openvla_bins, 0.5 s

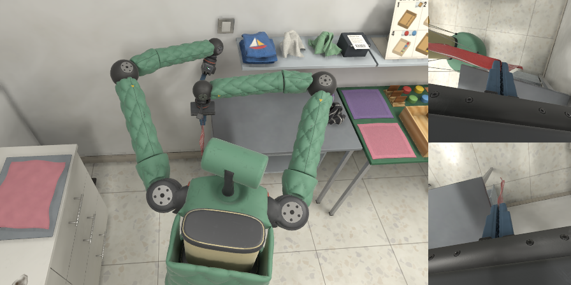R -55 -97 1518, -3 61 79, -100 5 -7, 2. L -73 -311 1680, -37 84 41, -8 -46 88, 2. Base. Camera 2120, 3 -61 -79

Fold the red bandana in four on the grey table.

128 129 128 128 128 128 8 128 128 127 128 128 128 9 128 128 128
